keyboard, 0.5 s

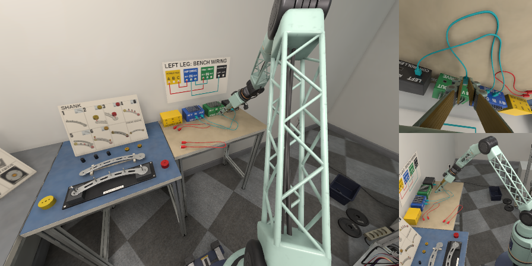R 181 536 1016, -45 76 47, -73 -1 -68, 16. Base. Camera 614, 0 59 81, 100 0 0

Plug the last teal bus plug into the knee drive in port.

> a9 f17 w31 e15 x16
